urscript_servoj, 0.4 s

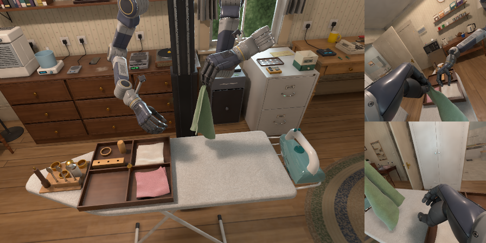R joints -62 -32 51 98 87 -33 -17, 410 -127 1056, 9 76 -64, 99 0 14, 28, tips 15 25 124, 21 68 125, 4 68 125, -12 69 122, -28 71 109. L joints -18 25 29 106 59 -113 -47, 408 45 1249, -4 -47 -88, -29 85 -44, 0, tips 13 -42 124, 22 -48 125, 4 -49 126, -13 -47 122, -28 -49 109. Torso joints 838. Base. Camera 1123 -77 1649, -77 3 -64, 8 100 -5
servoj([-1.0812, -0.5543, 0.8925, 1.7017, 1.5201, -0.5784, -0.2945]) # right
rq_move(180) # right
set_thumb([0.015, 0.025, 0.124]) # right
set_index([0.021, 0.068, 0.125]) # right
set_middle([0.004, 0.068, 0.125]) # right
set_ring([-0.012, 0.069, 0.122]) # right
set_little([-0.028, 0.071, 0.109]) # right
servoj([-0.3106, 0.4444, 0.5095, 1.8568, 1.0212, -1.9721, -0.8165]) # left
rq_move(255) # left
set_thumb([0.013, -0.042, 0.124]) # left
set_index([0.022, -0.048, 0.125]) # left
set_middle([0.004, -0.049, 0.126]) # left
set_ring([-0.013, -0.047, 0.122]) # left
set_little([-0.028, -0.049, 0.109]) # left
set_torso([0.838])
set_base([0.000, 0.000, 0.0000])

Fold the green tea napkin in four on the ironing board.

servoj([-1.0684, -0.5524, 0.8865, 1.6910, 1.5492, -0.5835, -0.3261]) # right
rq_move(181) # right
set_index([0.021, 0.069, 0.126]) # right
set_ring([-0.012, 0.068, 0.122]) # right
set_little([-0.028, 0.070, 0.109]) # right
servoj([-0.2646, 0.4673, 0.4373, 1.8181, 1.0422, -1.9965, -0.8477]) # left
set_thumb([0.017, -0.060, 0.117]) # left
set_index([0.020, -0.037, 0.120]) # left
set_middle([0.004, -0.042, 0.123]) # left
set_ring([-0.012, -0.048, 0.122]) # left
set_little([-0.028, -0.050, 0.109]) # left
